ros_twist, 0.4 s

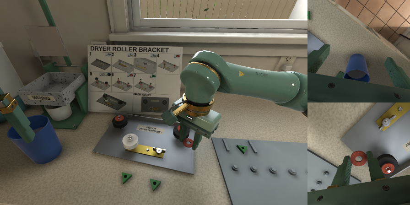R 396 -207 996, -1 0 -100, 88 48 -1, 31. L 417 201 1125, 0 0 -100, 0 100 0, 110. Base. Head -18 36. Camera 173 -27 1330, 77 -25 -59, -31 -95 0

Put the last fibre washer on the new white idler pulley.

right_twist: {linear: {x: 0.092, y: 0.158, z: 0.013}, angular: {x: 0.00, y: 0.00, z: 0.00}}
right_gripper: {position: 0.000}
left_twist: {linear: {x: 0.000, y: 0.000, z: 0.000}, angular: {x: 0.00, y: 0.00, z: 0.00}}
left_gripper: {position: 0.110}
cmd_vel: {linear: {x: 0.000, y: 0.000}, angular: {z: 0.000}}
head: {pan: 0.00, tilt: 0.00}
